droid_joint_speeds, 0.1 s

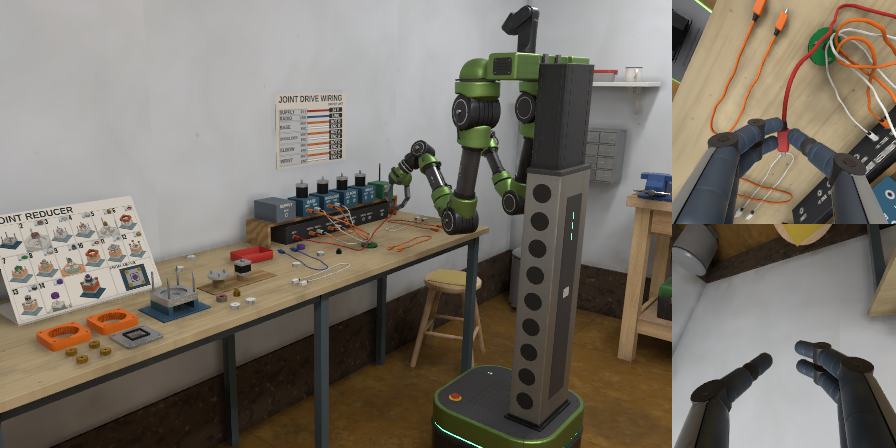R joints 23 3 137 -46 -80 -97, 494 -495 1091, 69 -41 -60, 34 91 -23, 24, tips 0 -21 145, 12 20 147, -12 20 146. L joints -26 4 129 -38 -99 -141, 472 117 961, 12 5 -99, 86 50 12, 6, tips 0 12 145, 12 -10 146, -12 -12 147. Torso joints 599. Base. Camera -926 1965 1443, 66 -71 -24, -73 -68 0

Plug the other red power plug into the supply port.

[0.00, 0.00, -0.01, 0.00, 0.00, 0.00, 0.80, 0.000, 0.000, 0.000, 0.000, 0.000, 0.000, 0.000, 0.000, 0.000, 0.10, -0.07, 0.53, -0.44, -0.35, -0.16, 1.00, 0.000, 0.000, 0.000, 0.000, 0.000, 0.000, 0.000, 0.000, 0.000, 0.000, 0.000, 0.000, 0.00]
